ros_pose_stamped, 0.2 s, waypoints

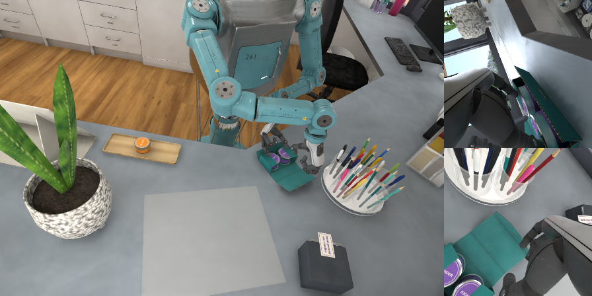R 530 -49 121, -46 -9 -88, 86 17 -47, 31, tips 16 15 111, 16 80 112, 6 43 74. L 414 -28 49, 87 4 -49, -4 100 0, 55, tips 15 1 124, 15 -94 126, 6 -44 74. Base. Camera 851 -627 773, -54 40 -74, 48 87 12
right_pose: {position: {x: 0.5302, y: -0.0487, z: 0.1213}, orientation: {x: -0.616, y: -0.749, z: 0.188, w: 0.154}}
right_gripper: {position: 0.0312}
right_thumb: {thumb_x: 0.0156, thumb_y: 0.0155, thumb_z: 0.1108}
right_index: {index_x: 0.0157, index_y: 0.0800, index_z: 0.1122}
right_middle: {middle_x: 0.0062, middle_y: 0.0434, middle_z: 0.0742}
left_pose: {position: {x: 0.4138, y: -0.0278, z: 0.0488}, orientation: {x: -0.018, y: 0.862, z: 0.012, w: 0.507}}
left_gripper: {position: 0.0549}
left_thumb: {thumb_x: 0.0148, thumb_y: 0.0010, thumb_z: 0.1243}
left_index: {index_x: 0.0151, index_y: -0.0943, index_z: 0.1255}
left_middle: {middle_x: 0.0064, middle_y: -0.0436, middle_z: 0.0742}
base: {forward: 0.0000, left: 0.0000, turn_left: 0.000}

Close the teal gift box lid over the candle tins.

right_pose: {position: {x: 0.6205, y: -0.0413, z: 0.1047}, orientation: {x: -0.628, y: -0.764, z: 0.115, w: 0.095}}
right_gripper: {position: 0.0586}
right_thumb: {thumb_x: 0.0152, thumb_y: -0.0037, thumb_z: 0.1242}
right_index: {index_x: 0.0147, index_y: 0.0978, index_z: 0.1256}
right_middle: {middle_x: 0.0060, middle_y: 0.0440, middle_z: 0.0741}
left_pose: {position: {x: 0.4144, y: -0.0253, z: 0.0393}, orientation: {x: -0.020, y: 0.866, z: 0.017, w: 0.500}}
left_gripper: {position: 0.0521}
left_thumb: {thumb_x: 0.0291, thumb_y: -0.0010, thumb_z: 0.1251}
left_index: {index_x: 0.0184, index_y: -0.0931, index_z: 0.1255}
left_middle: {middle_x: 0.0064, middle_y: -0.0436, middle_z: 0.0743}
base: {forward: -0.0004, left: -0.0004, turn_left: 0.000}
